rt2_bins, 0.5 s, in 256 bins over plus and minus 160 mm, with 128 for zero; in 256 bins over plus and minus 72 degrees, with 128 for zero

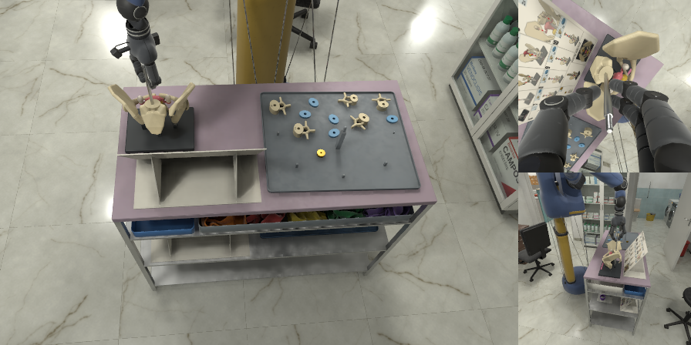R 181 -820 1182, 0 0 -100, -98 19 0, 12, tips 0 -18 176, 15 17 178, -15 16 178. Base. Camera 1012 -1221 2159, -34 38 -86, 67 74 6

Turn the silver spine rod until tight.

0 123 127 128 128 128 219 235 128 128 128 128 128 128 128 128 128 128 128 128
